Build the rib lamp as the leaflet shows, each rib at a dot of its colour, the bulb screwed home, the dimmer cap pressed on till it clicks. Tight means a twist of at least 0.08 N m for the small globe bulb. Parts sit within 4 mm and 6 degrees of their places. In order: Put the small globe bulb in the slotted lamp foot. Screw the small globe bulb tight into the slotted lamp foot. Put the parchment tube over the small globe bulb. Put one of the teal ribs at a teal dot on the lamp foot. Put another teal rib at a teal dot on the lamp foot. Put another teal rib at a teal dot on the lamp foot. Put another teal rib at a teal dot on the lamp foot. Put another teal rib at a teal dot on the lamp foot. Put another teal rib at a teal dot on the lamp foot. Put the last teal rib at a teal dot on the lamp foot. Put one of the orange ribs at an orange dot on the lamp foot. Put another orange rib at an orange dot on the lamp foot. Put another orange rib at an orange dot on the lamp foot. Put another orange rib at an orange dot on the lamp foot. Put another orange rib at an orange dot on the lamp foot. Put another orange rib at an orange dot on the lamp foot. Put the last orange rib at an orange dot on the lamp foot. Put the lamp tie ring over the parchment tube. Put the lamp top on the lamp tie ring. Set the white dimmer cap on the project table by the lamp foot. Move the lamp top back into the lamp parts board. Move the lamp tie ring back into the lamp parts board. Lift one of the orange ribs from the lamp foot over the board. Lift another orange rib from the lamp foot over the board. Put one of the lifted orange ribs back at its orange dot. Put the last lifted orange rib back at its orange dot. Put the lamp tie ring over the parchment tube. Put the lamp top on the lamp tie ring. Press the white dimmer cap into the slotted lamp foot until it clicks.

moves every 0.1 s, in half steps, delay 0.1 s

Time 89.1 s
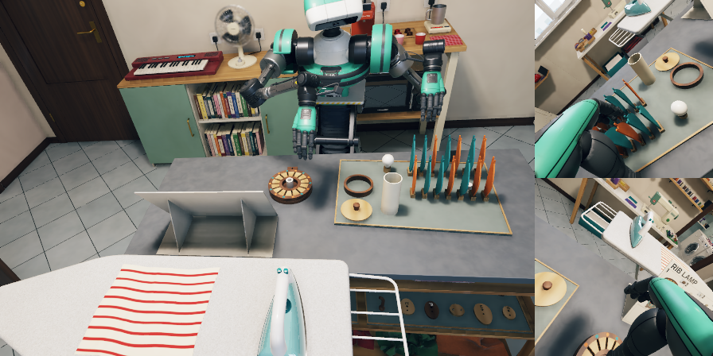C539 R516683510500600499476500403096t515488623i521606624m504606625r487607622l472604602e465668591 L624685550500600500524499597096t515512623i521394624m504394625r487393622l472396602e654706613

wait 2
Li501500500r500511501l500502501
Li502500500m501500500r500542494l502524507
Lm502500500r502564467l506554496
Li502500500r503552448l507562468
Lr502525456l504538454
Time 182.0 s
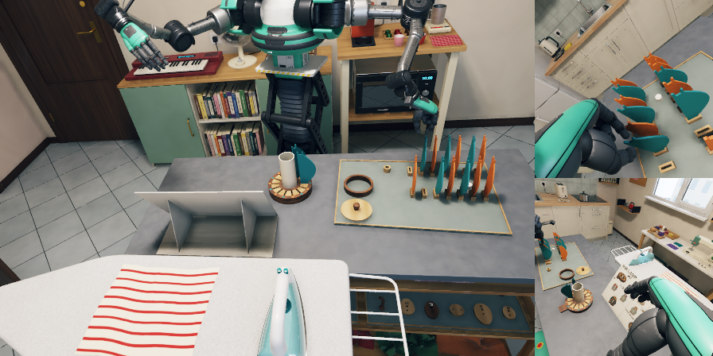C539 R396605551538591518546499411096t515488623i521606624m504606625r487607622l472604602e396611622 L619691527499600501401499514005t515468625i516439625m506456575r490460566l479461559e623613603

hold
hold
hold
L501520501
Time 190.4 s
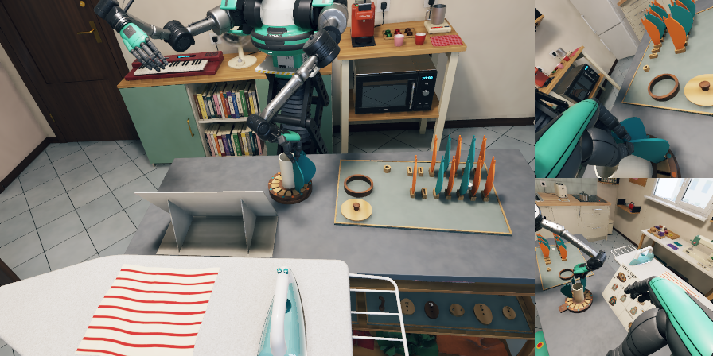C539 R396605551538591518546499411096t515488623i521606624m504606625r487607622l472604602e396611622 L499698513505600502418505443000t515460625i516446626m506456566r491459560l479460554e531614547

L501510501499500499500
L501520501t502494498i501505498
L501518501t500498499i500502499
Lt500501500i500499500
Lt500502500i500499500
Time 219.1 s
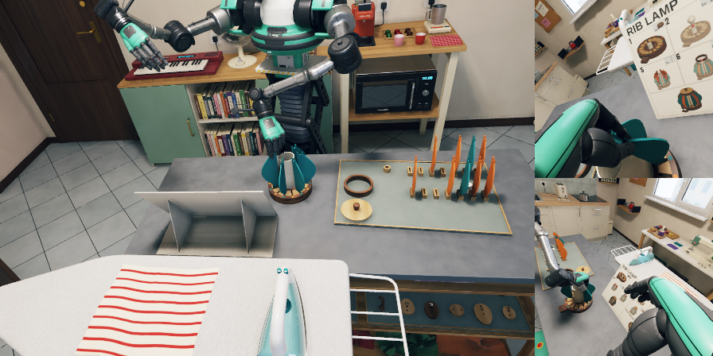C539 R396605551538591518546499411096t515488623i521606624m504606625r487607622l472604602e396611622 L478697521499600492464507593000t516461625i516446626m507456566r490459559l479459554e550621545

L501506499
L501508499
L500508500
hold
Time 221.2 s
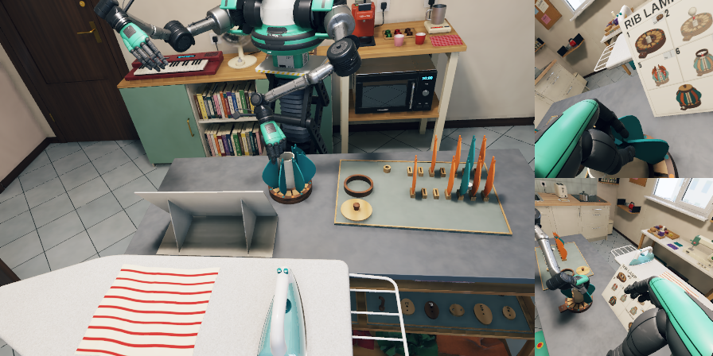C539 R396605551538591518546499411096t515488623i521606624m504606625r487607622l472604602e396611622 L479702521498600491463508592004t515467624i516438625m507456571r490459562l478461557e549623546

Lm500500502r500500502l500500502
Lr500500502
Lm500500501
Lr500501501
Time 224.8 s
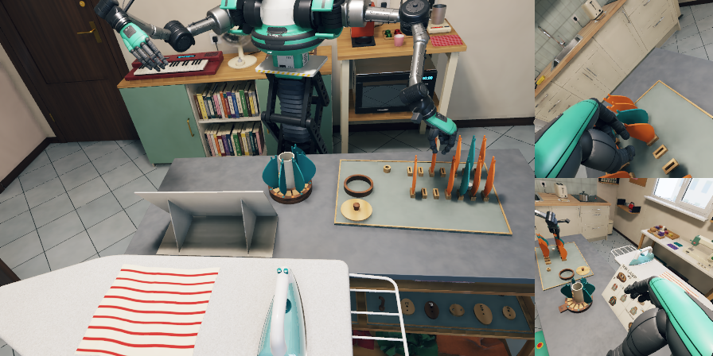C539 R396605551538591518546499411096t515488623i521606624m504606625r487607622l472604602e396611622 L626691494500600499405500532002t515466624i516440625m506457574r490460566l479461559e614610580

L594498479500484500500
L576498484499488499500
L544498492500492497500
L517500497
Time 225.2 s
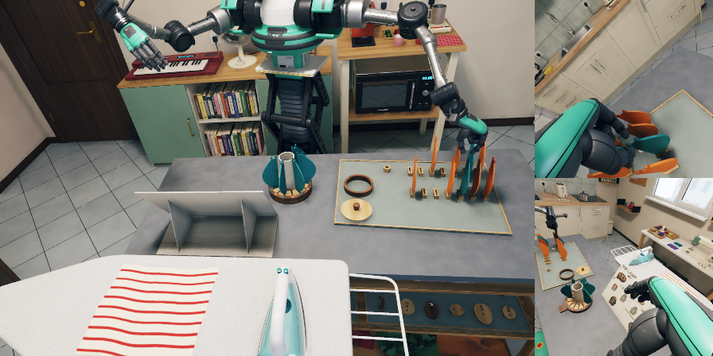C539 R396605551538591518546499411096t515488623i521606624m504606625r487607622l472604602e396611622 L645691491499600500402499521005t515468624i516439625m506457574r490460566l479461559e611612576

hold
hold
hold
hold
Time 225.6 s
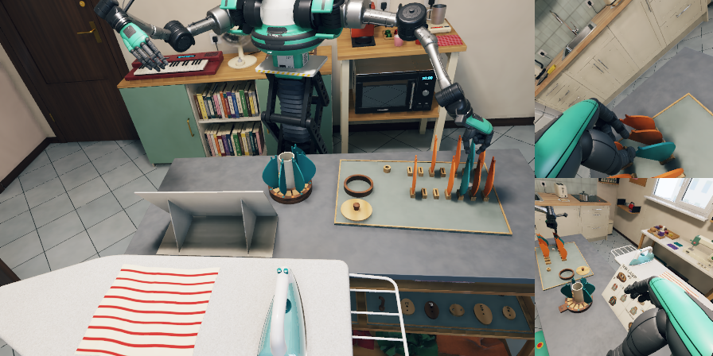C539 R396605551538591518546499411096t515488623i521606624m504606625r487607622l472604602e396611622 L646691491500600500402500520005t515468624i516439625m506457574r490460566l479461559e611612575

hold
L499500501
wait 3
L497520500
L494542500499500501500
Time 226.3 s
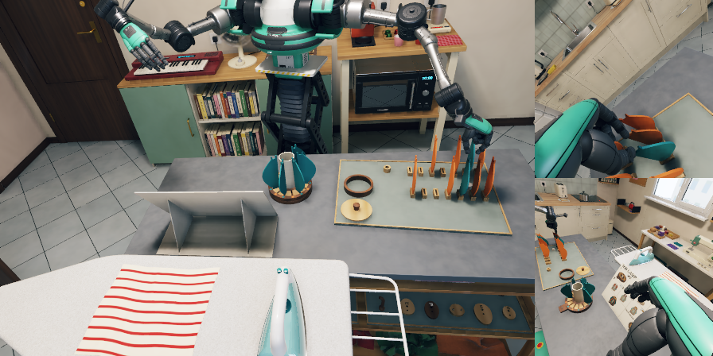C539 R396605551538591518546499411096t515488623i521606624m504606625r487607622l472604602e396611622 L645691491500600500402500520005t515468624i516439625m506457574r490460566l479461559e611612575

L496554499
L500550500
L500532500
hold
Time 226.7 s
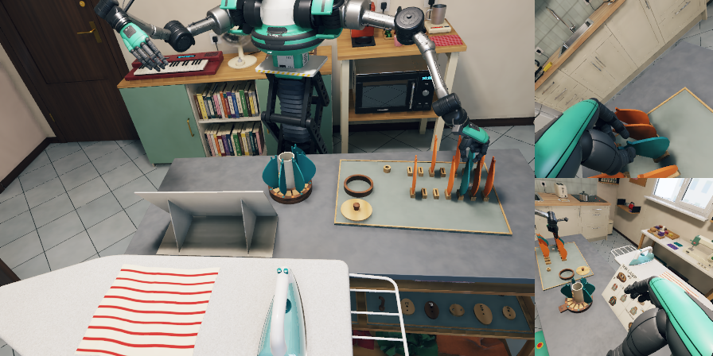C539 R396605551538591518546499411096t515488623i521606624m504606625r487607622l472604602e396611622 L645701490500600500402500520005t515468624i516439625m506457574r490460566l479461559e608615572

L499500501
Lt500497500i500502500
Lt500495500i500504500
Lt500495500i500505500
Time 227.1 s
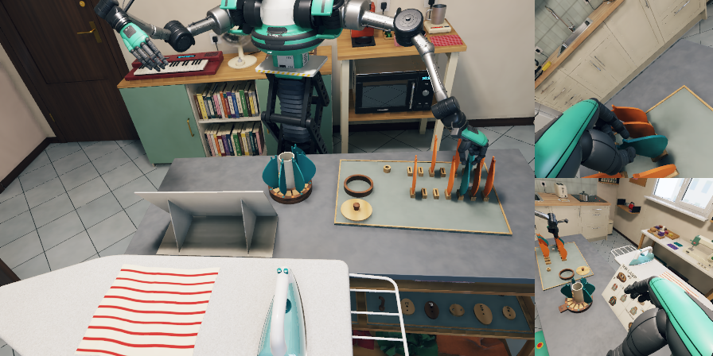C539 R396605551538591518546499411096t515488623i521606624m504606625r487607622l472604602e396611622 L645702491500600500402500520003t515467624i516440625m506457574r490460566l479461559e608615571

Lt500495500i500505500
Lt500496500i501505500
Lt500496500i501505500
Lt500499499i500502499
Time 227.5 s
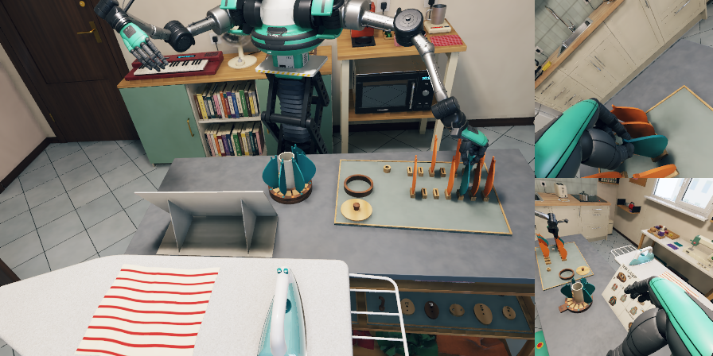C539 R396605551538591518546499411096t515488623i521606624m504606625r487607622l472604602e396611622 L645703491500600500402500520000t515462625i516444626m506457574r490460566l479461559e608615571

Lt501495498i501506498m500500498r500500499l500499499
Lt501494498m500500497r500500497l501500497
Lt501493498m500500497
Lm500500497r500500497l501500497
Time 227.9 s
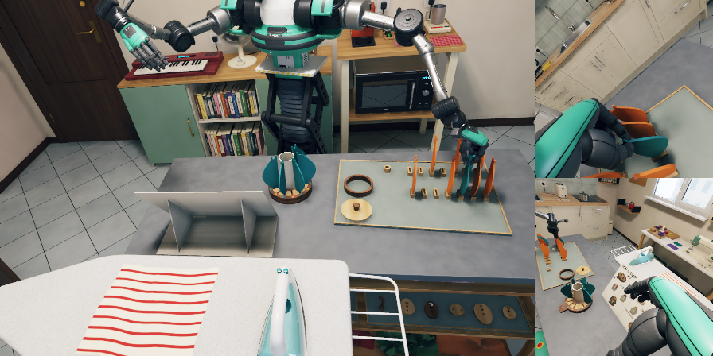C539 R396605551538591518546499411096t515488623i521606624m504606625r487607622l472604602e396611622 L645702491500600500402500520000t515461624i517446626m506456572r490460564l479461558e608615571

L500496500m500500497r500500497
L503474500i501506498m500500497l500499498
L503448500
L503422500m500499498r500499498l500499499
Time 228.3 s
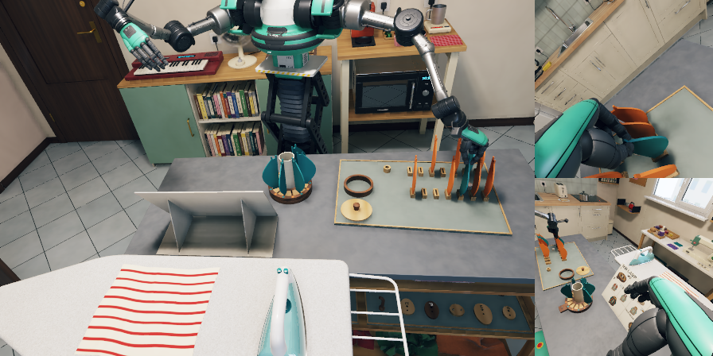C539 R396605551538591518546499411096t515488623i521606624m504606625r487607622l472604602e396611622 L645699490500600500402500520000t515461624i517446626m506456568r490460561l479460555e610613573

L500404500
L500392500
L500388500
L496386502
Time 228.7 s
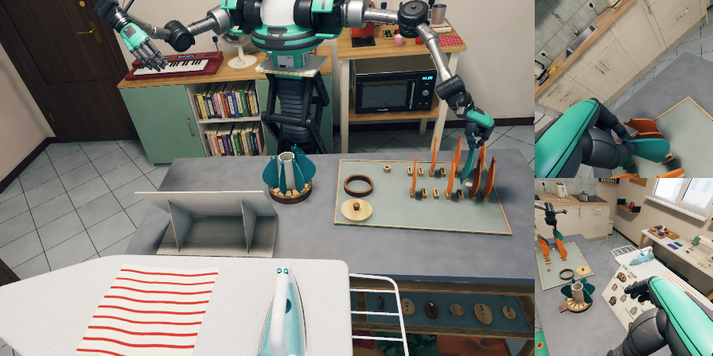C539 R396605551538591518546499411096t515488623i521606624m504606625r487607622l472604602e396611622 L645682490500600499402500520000t515461624i517446626m506455567r490459559l479460554e613610578

L486390503500504500500
L458412512501516499500
L427438519501526499500
L403466527500532500500e522498540
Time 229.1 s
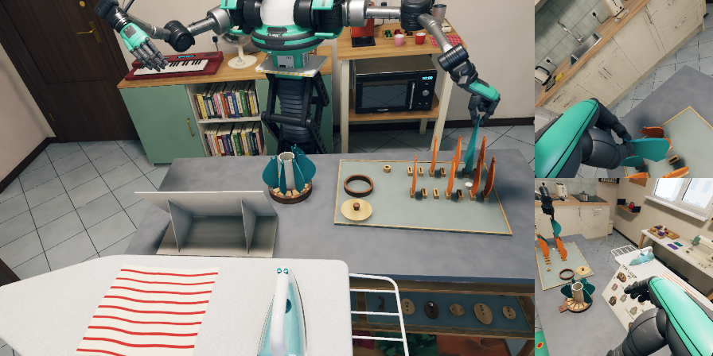C539 R396605551538591518546499411096t515488623i521606624m504606625r487607622l472604602e396611622 L641661491500600499403500525000t515461624i517446626m506455567r490459559l479460554e617607584

L390486531501536501500e518502539
L386500533501538501500e514502535
L388502531501538501500e511500527
L388502531501538501500
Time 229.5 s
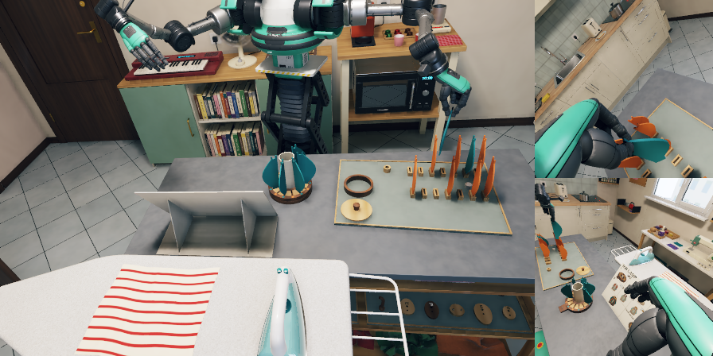C539 R396605551538591518546499411096t515488623i521606624m504606625r487607622l472604602e396611622 L618656498501600499413501550000t515461624i517446626m506455567r490459559l479460554e621607594

L388500531500538500500
L386502533500540500500
L386500533501540501500
L386500533501538501500
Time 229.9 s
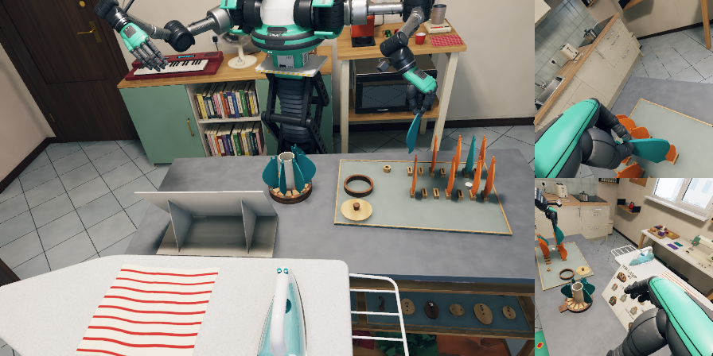C539 R396605551538591518546499411096t515488623i521606624m504606625r487607622l472604602e396611622 L598656503502600498427503569000t515461624i517446626m506455567r490459559l479460554e621606596

L386500530501538501500e497506486
L388500531500538500500e494508480
L388500531500538500500e491506475
L390498531500538500500
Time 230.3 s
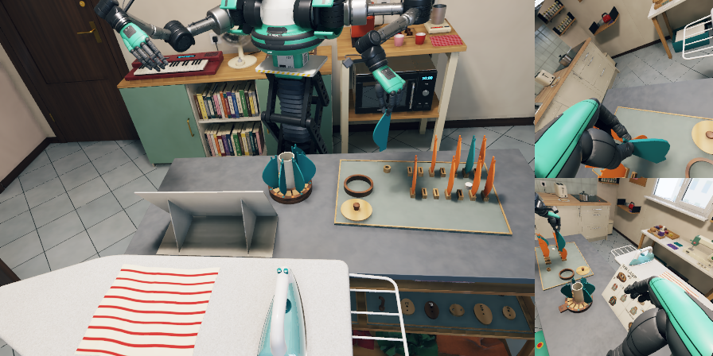C539 R396605551538591518546499411096t515488623i521606624m504606625r487607622l472604602e396611622 L575656509502600498449503586000t515461624i517446626m506455567r490459559l479460554e621607593

L390500531501538501500
L390498531500538503500
L390498531499538501500
L390498531499538501500
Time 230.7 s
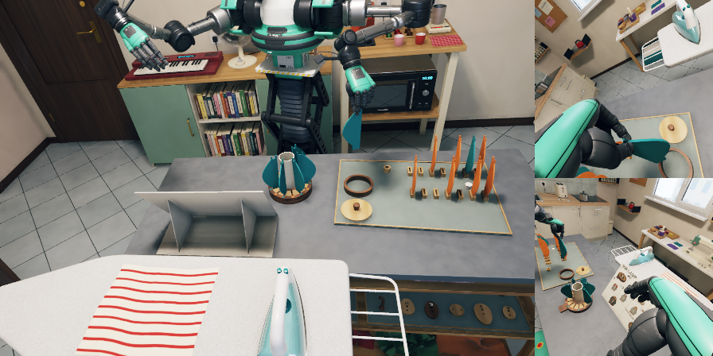C539 R396605551538591518546499411096t515488623i521606624m504606625r487607622l472604602e396611622 L552656515501600497473503596000t515461624i517446626m506455567r490459559l479460554e618607586

L390498531500538500500
L390498531500536500500
L390498531499536501500
L392498530499538501500
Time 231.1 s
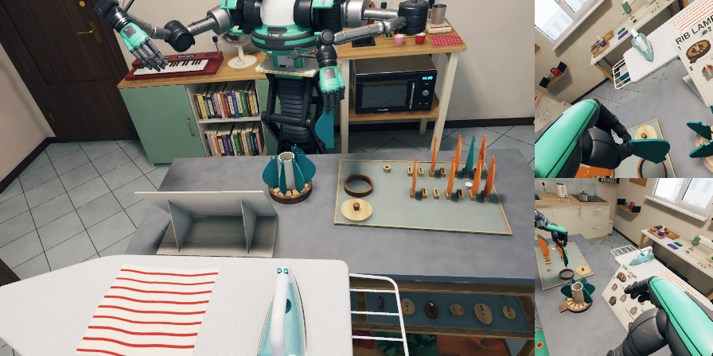C539 R396605551538591518546499411096t515488623i521606624m504606625r487607622l472604602e396611622 L526656522501600496503504600000t515461624i517446626m506455567r490459559l479460554e608609571

L392498530499538501500e443500441
L390498531499538501500
L390498531499538501500
L392498530500538500500t502495499r500499499l500500499
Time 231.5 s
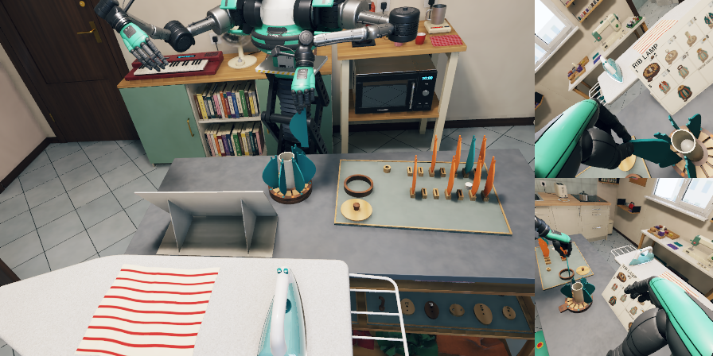C539 R396605551538591518546499411096t515488623i521606624m504606625r487607622l472604602e396611622 L503655528499600495530505595000t515461624i517446626m506455567r490459559l479460554e595609558

L395498530499536501500
L410498525499530501500
L433498519499524501500
L462498511
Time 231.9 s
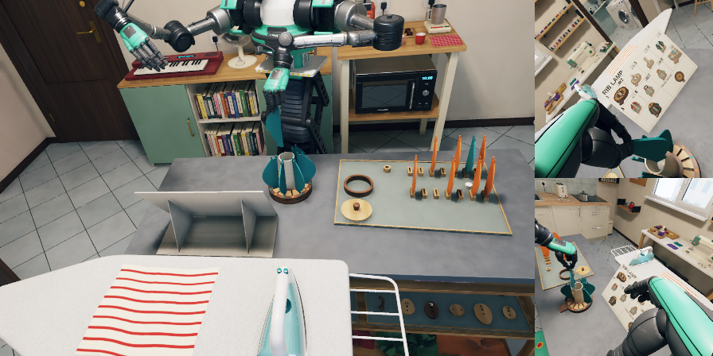C539 R396605551538591518546499411096t515488623i521606624m504606625r487607622l472604602e396611622 L483655533498600495551505586000t516461625i517446626m506455567r490458558l478460553e581610550

hold
hold
L503500500
hold
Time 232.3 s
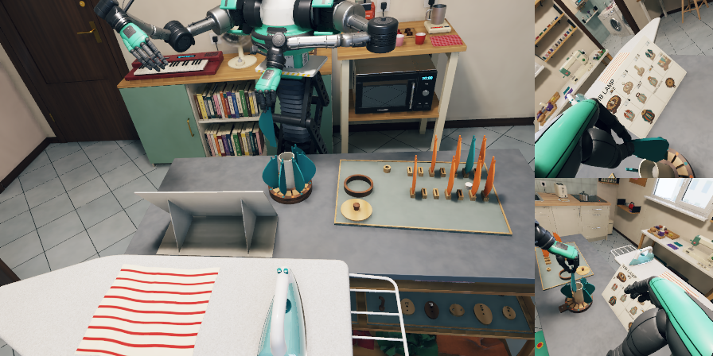C539 R396605551538591518546499411096t515488623i521606624m504606625r487607622l472604602e396611622 L480655534498600495554505584000t516461625i517446626m506455567r490458558l478460553e580610550

hold
L501518499503498503500
L503540497503496506500
L506570497503494506500
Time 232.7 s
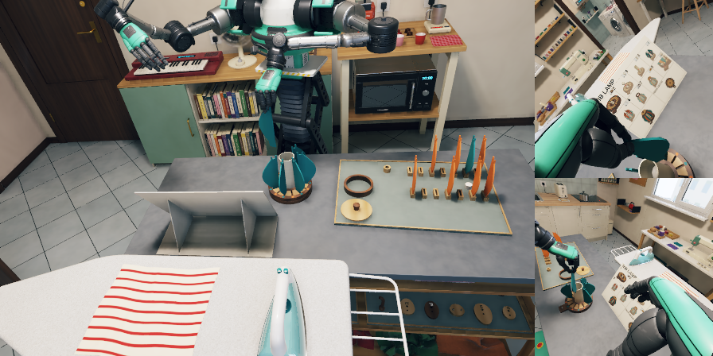C539 R396605551538591518546499411096t515488623i521606624m504606625r487607622l472604602e396611622 L480656534497600496554505584000t516461625i517446626m506455567r490458558l478460553e580611550

L506592497503494506500e503532506
L503606500e497532503
L500606500
L500602500
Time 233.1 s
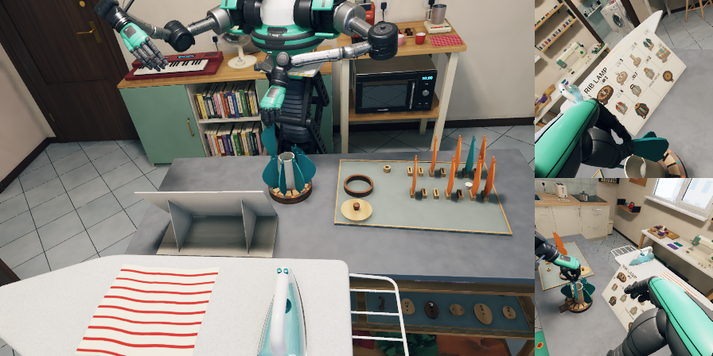C539 R396605551538591518546499411096t515488623i521606624m504606625r487607622l472604602e396612622 L480677533494600498550505586000t516461625i517446626m506455567r490458558l478460553e580619551

L499590501
L500566503
L501542501
L500518500
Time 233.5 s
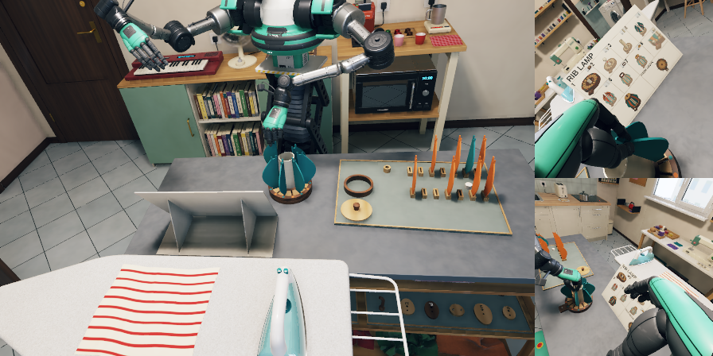C539 R396605551538591518546499411096t515488623i521606624m504606625r487607622l472604602e396611622 L480693533494600498550505586000t516461625i517446626m506455567r490458558l478460553e579625551

hold
hold
hold
hold
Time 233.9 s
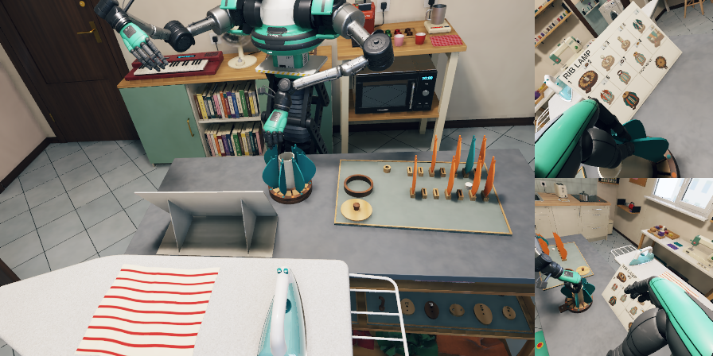C539 R396605551538591518546499411096t515488623i521606624m504606625r487607622l472604602e396611622 L480695533494600497550505586000t516461625i517446626m506455567r490458558l478460553e578625551

hold
L503498500
hold
hold
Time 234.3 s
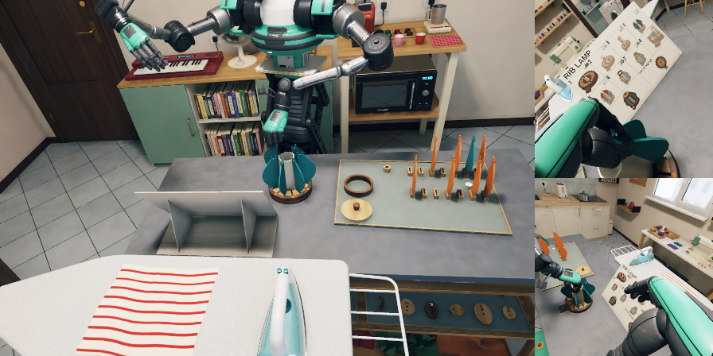C539 R396605551538591518546499411096t515488623i521606624m504606625r487607622l472604602e396611622 L480695533494600497550505586000t516461625i517446626m506455567r490458558l478460553e579625551

hold
L500500500
L500502500501502499500
L500504500
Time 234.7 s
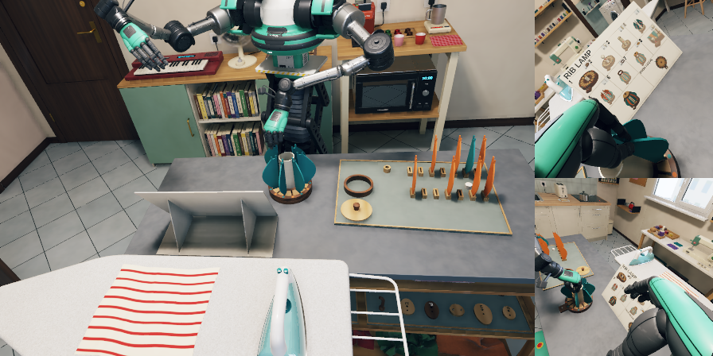C539 R396605551538591518546499411096t515488623i521606624m504606625r487607622l472604602e396611622 L480695533494600497550505586000t516461625i517446626m506455567r490458558l478460553e579625551

L500508500
L500512500
L500514500
L500510500
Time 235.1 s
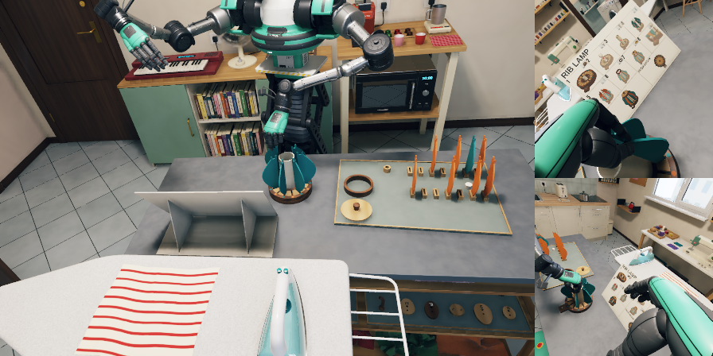C539 R396605551538591518546499411096t515488623i521606624m504606625r487607622l472604602e396611622 L480697533495600498551505586000t516461625i517446626m506455567r490458558l478460553e578626551

hold
hold
hold
L500510500
L500520500t500496499i500504499
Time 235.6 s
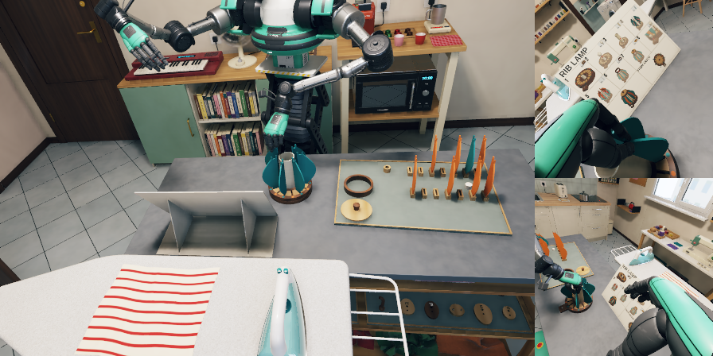C539 R396605551538591518546499411096t515488623i521606624m504606625r487607622l472604602e396611622 L480698533494600498551505586000t516461625i517446626m506455567r490458558l478460553e578626552

L501518501t500499500i500501500
Lt500501500i500499500
Lt500501500i500499500
Lt500502500i500498500
